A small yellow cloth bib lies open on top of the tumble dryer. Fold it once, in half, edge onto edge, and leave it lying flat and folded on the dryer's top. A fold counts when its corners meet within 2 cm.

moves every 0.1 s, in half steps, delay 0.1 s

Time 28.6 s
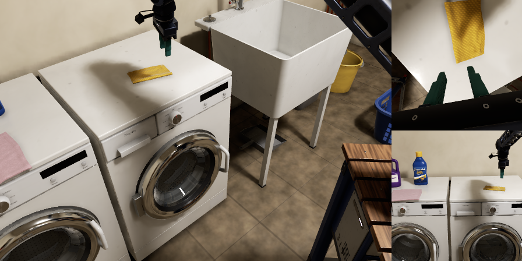C541 R469639529492598516458482589040e561534443

hold
hold
hold
hold
hold
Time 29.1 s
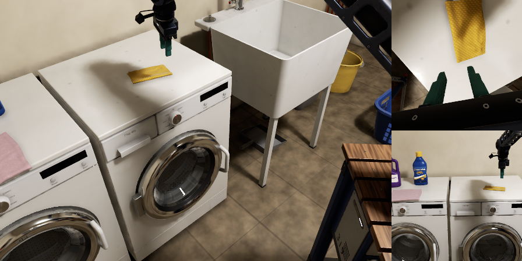C541 R470639529493599516458483589040e561534443

hold
hold
hold
hold
hold
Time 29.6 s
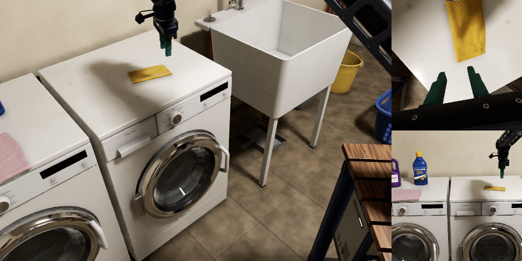C541 R470639529493599516458483589040e561534443

done
